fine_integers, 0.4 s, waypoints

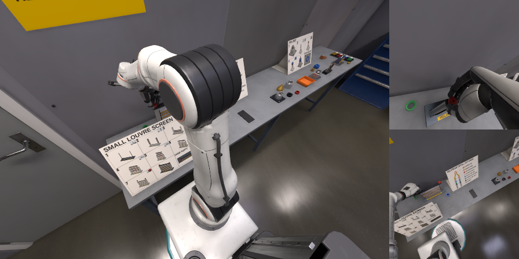R 641 -32 233, 0 1 -100, 72 -69 0, 18, tips 21 47 177, 34 84 178, 9 88 178, -14 61 79, -31 59 72. Base. Head -34 52. Camera 4 115 778, 51 -34 -79, -56 -83 0
64112,-3241,23278,-28889,-12255,-82,1753,2097,4705,17663,3418,8373,17761,910,8802,17828,-1436,6104,7949,-3107,5910,7216,0,0,0,-5923,9068

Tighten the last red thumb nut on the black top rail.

64236,-3266,23367,-30802,-5945,-9,241,2218,6464,17142,3244,7597,17499,871,7894,17487,-1505,6166,7939,-3025,5850,7229,-1,4,2,-5920,9067
